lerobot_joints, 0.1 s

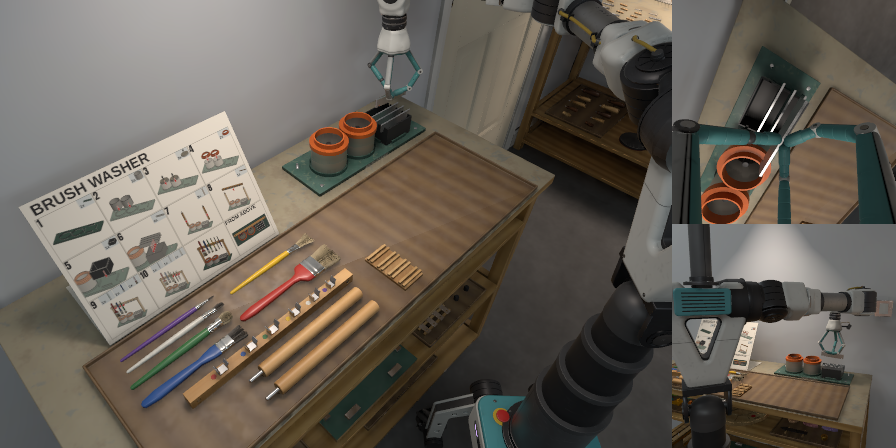R joints 58 87 -62 65 -87 90 22, 394 -676 119, -7 8 -99, -70 71 11, 3, tips 0 -10 167, 5 4 167, -6 4 167. Torso joints 385. Base. Camera 532 499 851, 0 -70 -72, -100 -2 2
{"j1.pos": 58.4, "j2.pos": 87.3, "j3.pos": -62.0, "j4.pos": 64.8, "j5.pos": -86.9, "j6.pos": 90.5, "j7.pos": 22.3, "grip.pos": 2, "thumb_x.pos": 0.0, "thumb_y.pos": -9.9, "thumb_z.pos": 167.5, "index_x.pos": 5.1, "index_y.pos": 3.8, "index_z.pos": 166.7, "middle_x.pos": -5.9, "middle_y.pos": 3.9, "middle_z.pos": 167.1, "t1.pos": 384.6, "forward.pos": 0.0, "left.pos": 0.0, "turn_left.pos": 0.0}

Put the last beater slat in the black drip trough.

{"j1.pos": 59.9, "j2.pos": 80.2, "j3.pos": -59.6, "j4.pos": 51.2, "j5.pos": -92.3, "j6.pos": 92.3, "j7.pos": 15.4, "grip.pos": 0, "thumb_x.pos": 0.0, "thumb_y.pos": -7.0, "thumb_z.pos": 166.2, "index_x.pos": 4.9, "index_y.pos": 2.7, "index_z.pos": 166.6, "middle_x.pos": -4.6, "middle_y.pos": 2.0, "middle_z.pos": 166.0, "t1.pos": 388.6, "forward.pos": 0.1, "left.pos": 0.1, "turn_left.pos": 0.0}
